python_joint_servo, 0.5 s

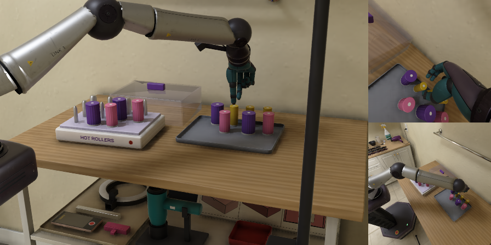R joints 38 65 -19 37 52 61 -66, 645 -437 93, 0 0 -100, 100 7 0, 35, tips 15 22 124, 24 72 125, 6 72 125, -10 40 66, -21 39 60. Torso joints 596. Base. Camera -653 -699 488, 90 29 -34, 30 -95 -2
arm.servo_j([0.668, 1.131, -0.340, 0.641, 0.904, 1.069, -1.146])
arm.gripper.move(0.035)
arm.move_thumb(0.015, 0.022, 0.124)
arm.move_index(0.024, 0.072, 0.125)
arm.move_middle(0.006, 0.072, 0.125)
arm.move_ring(-0.010, 0.040, 0.066)
arm.move_little(-0.021, 0.039, 0.060)
torso.move(0.596)
base.move(0.000, 0.000, 0.000)

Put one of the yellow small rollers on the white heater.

arm.servo_j([0.666, 1.130, -0.336, 0.652, 0.906, 1.057, -1.155])
arm.move_index(0.024, 0.073, 0.126)
arm.move_middle(0.007, 0.072, 0.125)
arm.move_ring(-0.010, 0.040, 0.067)
